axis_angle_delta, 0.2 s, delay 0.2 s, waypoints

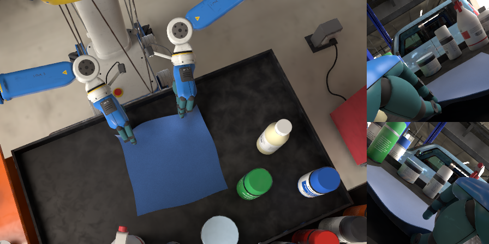R 501 -64 940, 52 13 -84, 85 2 53, 16, tips 15 24 124, 15 68 125, 6 43 74. L 499 91 963, 46 -26 -85, -87 4 -49, 0, tips 15 -38 125, 17 -52 126, 6 -45 62. Base. Camera 800 -41 2013, -25 11 -96, 39 92 1

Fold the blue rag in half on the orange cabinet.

right position: 0.0 0.0 0.0; gripper: 0.4; thumb: 0.0 0.8 0.0; index: 0.1 -1.1 0.0; middle: 0.0 0.1 0.0
left position: 0.0 0.0 0.0; rotation: 0.63 -0.36 0.69 0.8; thumb: 0.2 -1.9 -0.7; index: 0.3 1.5 -0.5; middle: 0.0 0.1 0.1
base: 0.0 0.1 0.0
